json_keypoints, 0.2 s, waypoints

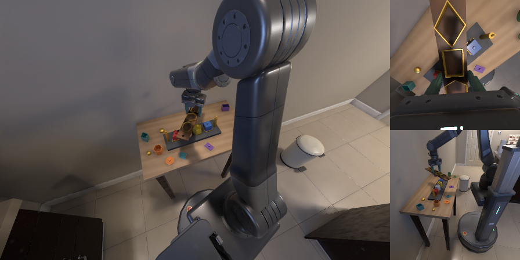R 161 479 1014, -1 1 -100, 60 -80 -1, 60. Base. Head 54 52. Camera -127 63 1519, 35 49 -79, 81 -58 0
{"arm": {"points": [162.7, 478.4, 1134.2, 137.3, 511.2, 1014.7, 185.0, 447.4, 1013.6]}, "base": [0.0, 0.0, 0.000], "head": [0.950, 0.915]}

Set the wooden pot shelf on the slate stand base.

{"arm": {"points": [157.1, 474.1, 1125.4, 143.9, 509.9, 1006.3, 167.8, 443.7, 1004.6]}, "base": [0.2, -0.1, -0.001]}
